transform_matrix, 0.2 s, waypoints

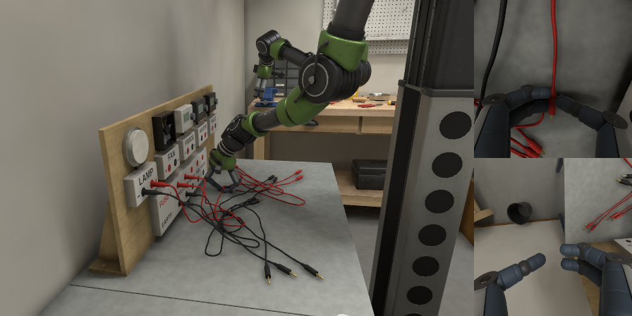R 383 -460 1054, 20 0 -98, 0 100 0, 19, tips 0 -19 129, 12 18 131, -12 18 131. L 456 -68 799, 3 -5 -100, 100 -5 3, 5, tips 0 11 128, 12 -11 130, -12 -12 131. Base. Camera 225 874 1252, 18 -93 -33, -98 -18 -2
right matrix: -0.980 0.003 0.201 0.383 0.002 1.000 -0.001 -0.460 -0.201 0.000 -0.980 1.054; gripper: 0.019; thumb: 0.000 -0.019 0.129; index: 0.012 0.018 0.131; middle: -0.012 0.018 0.131
left matrix: 0.049 0.998 0.030 0.456 0.997 -0.047 -0.055 -0.068 -0.053 0.032 -0.998 0.799; gripper: 0.005; thumb: 0.000 0.011 0.128; index: 0.012 -0.011 0.130; middle: -0.012 -0.012 0.131
base: 0.000 0.000 0.000

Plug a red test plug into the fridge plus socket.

right matrix: -0.978 0.007 0.211 0.383 0.008 1.000 0.004 -0.460 -0.211 0.006 -0.978 1.055; gripper: 0.020
left matrix: 0.039 0.999 0.028 0.455 0.997 -0.038 -0.063 -0.067 -0.062 0.030 -0.998 0.796; gripper: 0.000; thumb: 0.000 0.002 0.123; index: 0.012 -0.003 0.126; middle: -0.012 -0.003 0.126
